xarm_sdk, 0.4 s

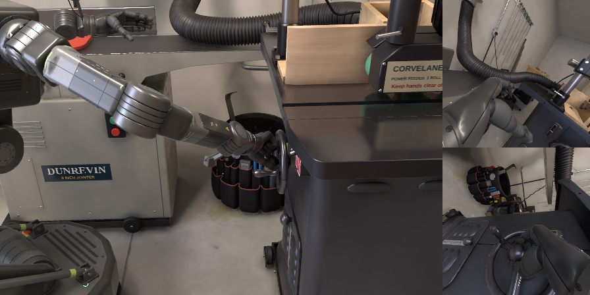R 536 -553 633, 48 -45 -76, 75 65 9, 13, tips 9 28 123, 18 63 124, 6 49 64, -10 43 56, -22 42 51. L 482 -59 946, 38 -87 -31, -92 -32 -22, 96, tips 15 12 123, 21 -106 124, 4 -106 125, -13 -107 122, -28 -104 102. Camera -404 -1277 1368, 62 61 -50, 69 -72 -2
right.set_servo_cartesian([536.0, -553.0, 633.1, 173.2, 40.4, 126.3])
right.set_gripper_position(111)
right.move_thumb(8.7, 28.3, 123.2)
right.move_index(18.2, 62.7, 124.1)
right.move_middle(5.9, 48.8, 64.3)
right.move_ring(-10.0, 43.0, 55.7)
right.move_little(-21.9, 41.8, 50.8)
left.set_servo_cartesian([481.9, -58.8, 945.7, -144.6, -67.4, -104.1])
left.set_gripper_position(850)
left.move_thumb(15.0, 11.9, 123.1)
left.move_index(21.1, -105.6, 124.2)
left.move_middle(4.0, -106.2, 125.3)
left.move_ring(-12.6, -106.9, 121.5)
left.move_little(-28.1, -104.4, 102.2)

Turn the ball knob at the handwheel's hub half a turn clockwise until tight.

right.set_servo_cartesian([532.0, -564.6, 615.8, 158.7, 36.4, 116.7])
right.set_gripper_position(2)
right.move_thumb(19.7, 71.3, 102.2)
right.move_index(21.4, 31.1, 106.6)
right.move_middle(6.1, 46.1, 64.3)
right.move_ring(-10.2, 43.3, 55.6)
right.move_little(-21.5, 41.8, 50.7)
left.set_servo_cartesian([482.3, -60.4, 945.7, -145.0, -67.2, -103.7])
